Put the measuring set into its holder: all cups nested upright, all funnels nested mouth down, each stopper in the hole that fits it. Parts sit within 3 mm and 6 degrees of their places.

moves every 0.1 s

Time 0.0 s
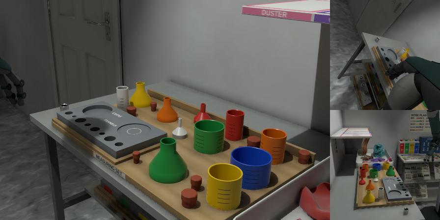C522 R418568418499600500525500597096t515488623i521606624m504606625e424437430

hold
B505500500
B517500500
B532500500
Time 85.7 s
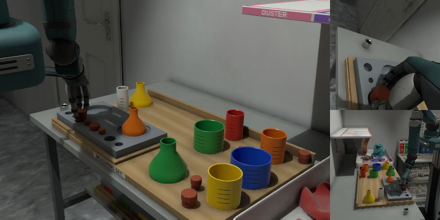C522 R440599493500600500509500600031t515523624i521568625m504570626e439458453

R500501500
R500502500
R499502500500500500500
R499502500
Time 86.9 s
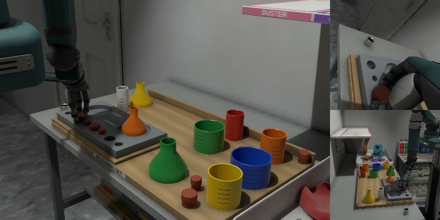C522 R439602493500600500509500600031t515523624i521568625m504570626e439462454

R500501500
hold
hold
Rt501506499i499497499m500497499
Rt500502500i500499500m500499500
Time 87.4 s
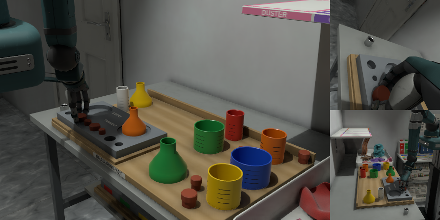C522 R439603493500600500509500600031t515523624i521568625m504569626e439462455

Rt500499500i500501500m500501500
Rt500497500i500503500m500504500
Rt500495500i500505500m500506500
Rt500493500i500508500m500509500
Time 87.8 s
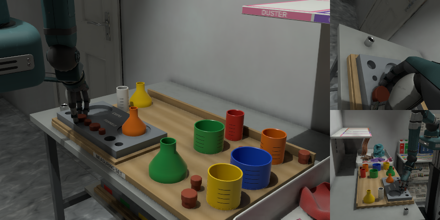C522 R439603493500600500509500600035t515521625i521570625m504571625e439462455

Rt500496500m500508500
Rm501506500
hold
hold
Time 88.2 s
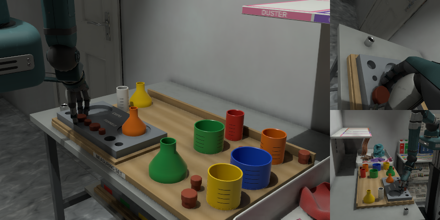C522 R439603493500600500509500600048t515516625i521577625m504580625e439462455

hold
Rm500499500
R500498500
R500493500m499498500
R500488500m499498500
R500486500
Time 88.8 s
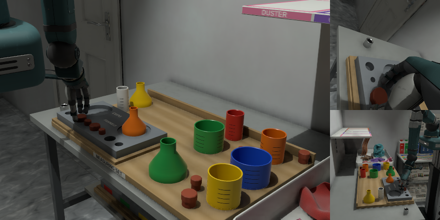C522 R439600493500600500509500600047t515516625i521577625m504579625e439459454

R500486501m500499500
R500492500
hold
hold
hold
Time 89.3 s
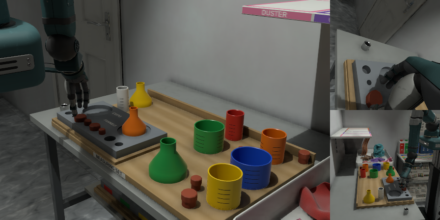C522 R439596493500600500509500600047t515516625i521577625m504578625e439456452

R501495500t500505500i500495500m500495500
R503489499
R504482499500501500500t500505500i500495500m500495500
R507478498500502500500t500504500i500495500m500495500
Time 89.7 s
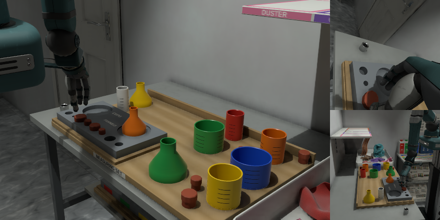C522 R440592493500600500510500600038t516520625i521572625m504573625e439452450

R514477495500503500500t500504500m500496500
R523479493500505499500t500501500i500499500m500499500
R530486490500507499500t500505499i500497499m500498499
R534494487500507499500t499500500i499500500m500499500
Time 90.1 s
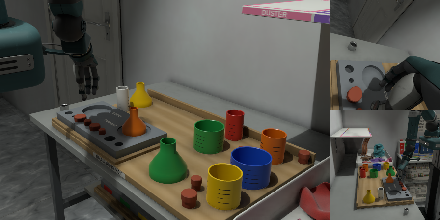C522 R449583490500600500517500599031t516524624i521569625m504569625e444444444

R535499487500508499500t500504499i500498500m500498500
R536500487499508499500t500507499i500496500m500498500
R537500487499508499500t499500500i500501500m501500500
R537500486500508498500t500498500i500502500m500501500
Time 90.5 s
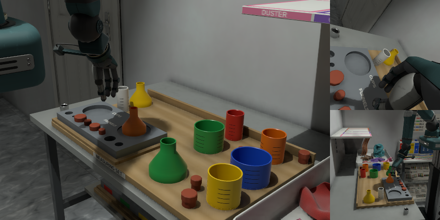C522 R464583485501600499529500596023t515529624i521566625m504567625e453443442

R536499486500507498500
R535499487499507499500
R537499487499508499500
R538499487499508498500
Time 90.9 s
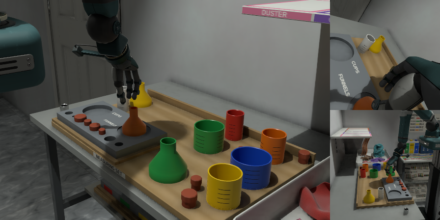C522 R480583480503600498539500592029t515525624i521569625m504569625e462443438

R537499487499507498500
R536499486499507498500
R536501486499507499500
R535502486500507499500
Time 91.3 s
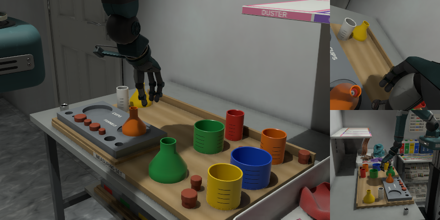C522 R495583474504600497549501587029t515525624i521569625m504569625e471444433

R535503486500507499500
R535503485499507499500
R535503485499507499500
R535504484500507499500
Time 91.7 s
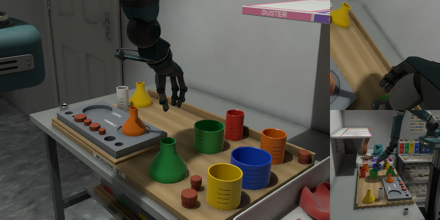C522 R510584469505600496558501581029t515525624i521569625m504569625e478446429

R536505485500507499500
R535505485500507500500
R535505484500507500500
R536504484500507499500
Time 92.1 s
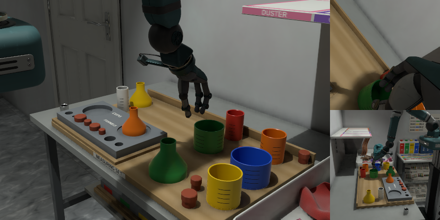C522 R525586463505600495567501574029t515525624i521569625m504569625e486449425

R535504484500507500500
R535505484500507500500
R536504485500507499500
R535504485500506500500
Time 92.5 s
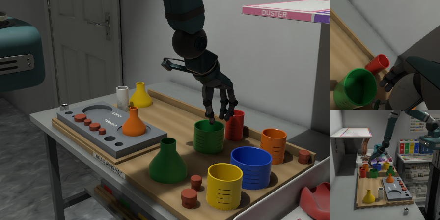C522 R540588457505600494574500567029t515525624i521569625m504569625e493453420

R532508486500506500500
R528514487500505500500
R519522491500503499500
R510528495
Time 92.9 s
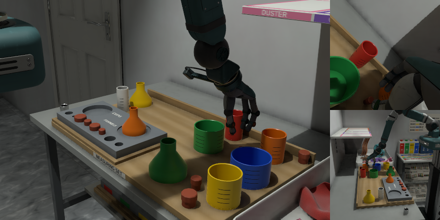C522 R552594452504600494579501561029t515525624i521569625m504569625e499460417

R503527498
R501523499
R500517500
R500512500
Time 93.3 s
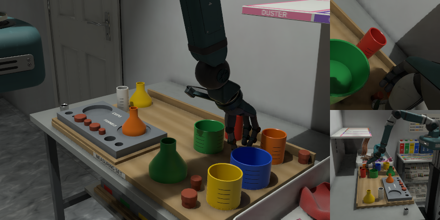C522 R553604452504600494579500561029t515525624i521569625m504569625e502469418

R500506500
hold
hold
Rt500503500i500496500m500495500
hold
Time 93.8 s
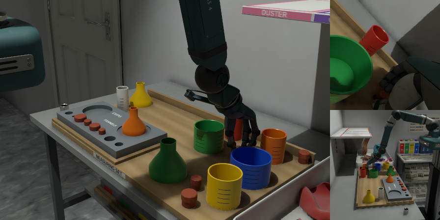C522 R553606452505600494579500561027t515526624i521568625m504568625e502471418

Rt500503500i500496500m500495500
Rt500503500i500496500m500495500
Ri500496500m500495500
Rt500502500i500496500m500495500
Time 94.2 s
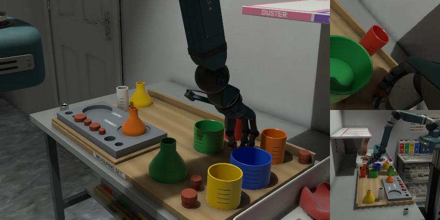C522 R553606452505600494579500561017t516529624i521562625m504561625e502471418

Rt499503500i500496500m500495500
Ri500496500m500495500
Rt500503500i500495500m500497500
Rt500498500i500495500m500500499
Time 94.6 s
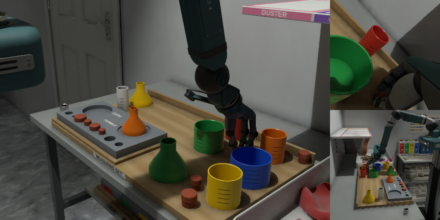C522 R553606452505600494579500561011t515531624i521557625m504557626e502471418

Ri500495500m500501499
Ri500495500
Rt500504500i500499500m500498500
Rt500507499i500498499
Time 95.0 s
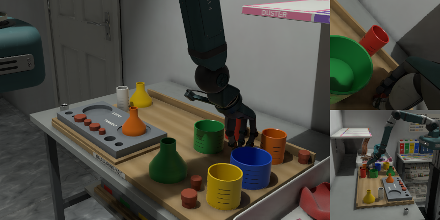C522 R553606452505600494579500561011t515529624i521553626m504557625e502471418

hold
Rt500505499i500498499m500496499
R500496500t500505499i500498499m501495498
R500490500t500506499i500497499
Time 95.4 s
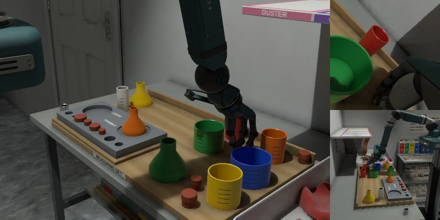C522 R553606452505600494579500561007t516532624i521552625m504557626e502470418

R500482500m501495498
R500477501t500507498m500494497
R499470500t500508498i499497499
R496466501
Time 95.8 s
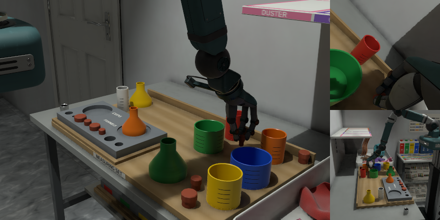C522 R552596452505600494579500561006t516533624i521551625m504557626e500462417

R487470505500498501500
R478478510500496501500t500508498m501493498
R474487514500494500500t500509498i500497499
R471493515499493500500t500510497i500496498m500493497
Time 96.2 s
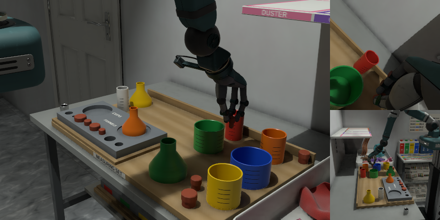C522 R544586456505600494576500565006t516533624i521551625m504556626e493451418

R468497515499493501500
R466497515500493501500t499510497i500497499
R466496515499493501500m501493496
R467495515499492501500
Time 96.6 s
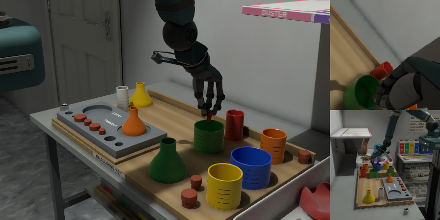C522 R530584461505600493568502573005t516534624i521550624m503556626e487448422

R467494516499492501500
R467495516499492501500
R467495516499491501500
R467495517498491501500
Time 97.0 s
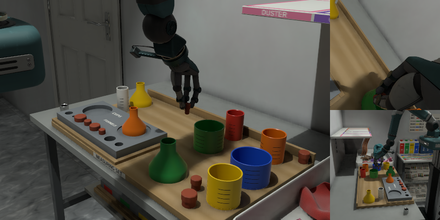C522 R516582467505600492558503581005t516534624i521550624m504556626e480444426

R467494516498491501500
R466494516498491501500
R466494515498491501500
R465495515498490501500
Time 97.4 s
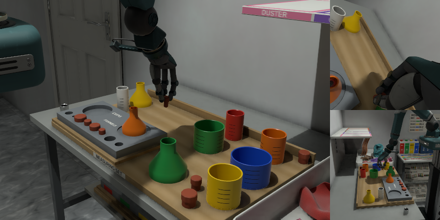C522 R502579474506599490547507588005t516534624i521550624m504556626e472441430

R465496516498490501500
R465498516498490501500t498509497i499499499m501491496
R464500516499490501500
R462501515499490501500
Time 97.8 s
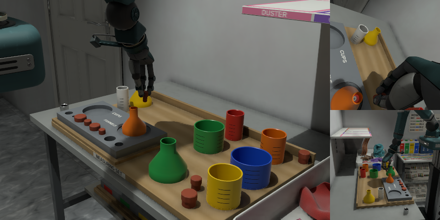C522 R487578480507599488533509594005t516533624i521550624m504556626e464439434

R462503516498490501500
R464504516498490501500
R466505516499490500500
R466506514499491500500
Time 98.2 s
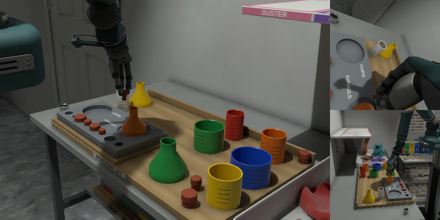C522 R472580486509599486518512598005t515533624i520550624m504557626e456440438

R466507513499491500500
R466508513499491500500
R466508514499491500500
R466508514499491500500
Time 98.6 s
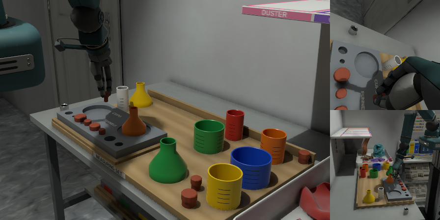C522 R458583492511598486504514599005t515533624i520550624m504557626e448443443

R465507514500492500500
R464507514500492500500
R464506513500492500500
R465506513500492500500
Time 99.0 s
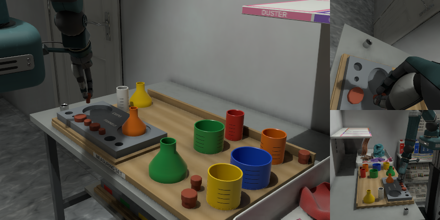C522 R443586497512598487491514599005t515533624i520550624m504557626e439447447

R469511511500493500500
R474517508501495501500
R484520504
R494519502500499500500
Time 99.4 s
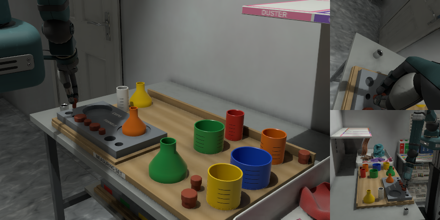C522 R433593501513598488484514598005t515533624i520550624m504557626e433453451

R499515500
R499511499
R499506500501500500500
hold
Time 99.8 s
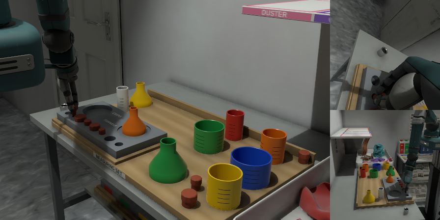C522 R433598501513598488483514598005t515533624i520550624m504557626e433457453

hold
hold
R500500499501499499500
R499500499502496498500
R498501499504493496500
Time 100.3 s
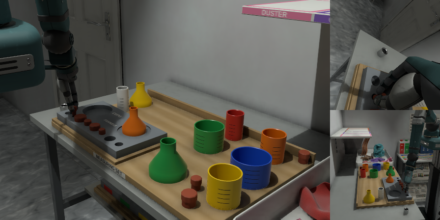C522 R432598501515598490481513597005t515533624i520550624m504557626e433458453

R498501498505490494500
R498501498504492495500
R499502499503496497500
R500501500501498499500
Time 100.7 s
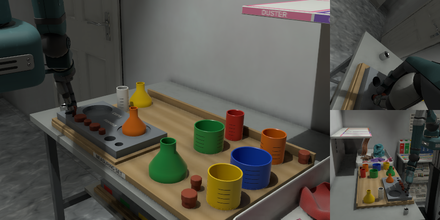C522 R432598501521598498471508595005t515533624i520550624m504557626e432458453

hold
R500500500
hold
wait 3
R500501500
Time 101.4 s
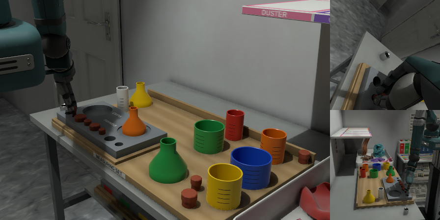C522 R432599501522598498470508595005t515533624i520550624m504557626e432459454

R500502500
R500503499
R500503499
R499504500
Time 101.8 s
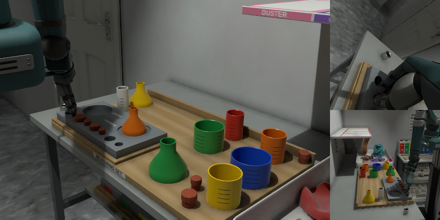C522 R432600501522598498470508595005t515533624i520550624m504557626e432460454

R499504500
R500503500
R500502501
R500502501
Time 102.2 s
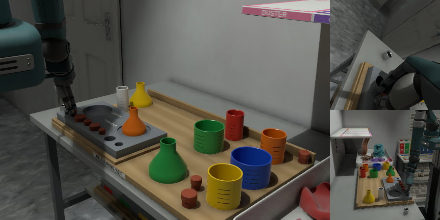C522 R432601501522598498470508595005t515533624i520550624m504556626e432461455

R500502500
R500502499
R500502499
hold
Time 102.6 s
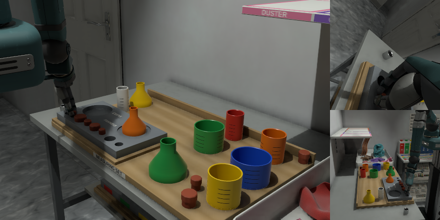C522 R432602501522598498470508595005t515533624i520550624m504556626e432462455

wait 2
Rt499505499i500499500m500496498
Rt500501500i500499500m500499500
Rt500498500i500502500m500502500
Rt500496500i500505500m500504500
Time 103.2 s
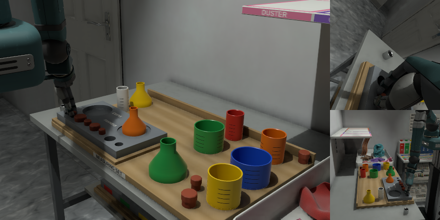C522 R432602501522598498470508595007t515532624i521550624m504557626e432462455

Rt500492500i500514501m500510499
Ri500514501m500509499
Rt500498500i500512501m500505499
Ri501510501m500501500
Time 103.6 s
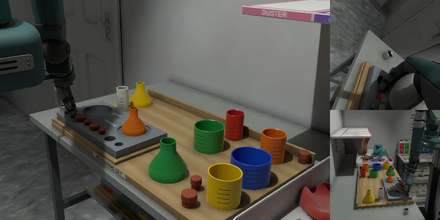C522 R432602501522598498470508595024t515525624i520561624m504567625e432462455

R501500500t500502500i501509501
hold
R501497500i500503501
R501490499i500497500
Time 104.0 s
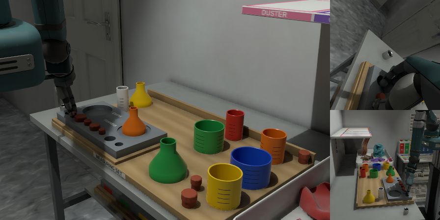C522 R432602501522598498470508595027t515527624i521571625m504567625e432461455

R500486499
R500485500i500497500
R499490500
R500495501
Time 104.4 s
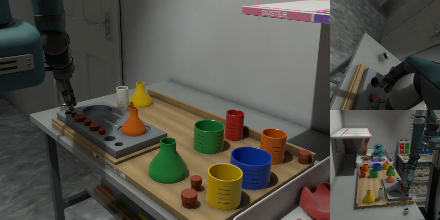C522 R432596501522598498470508595025t515527624i521567625m504567625e432456452

R500499500
hold
hold
R502495499t500488500i500512500m500512500
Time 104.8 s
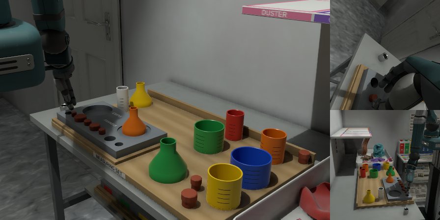C522 R432596501522598498470508595026t515527624i521567625m504567625e432456452

R505489498500501500500t500476500i500524500m500520500
R507483497500502500500t500467500i500532500m500527501
R510480496500503501500t500472498i500528498m500529499
R516477493500505501500t500483498m500520499
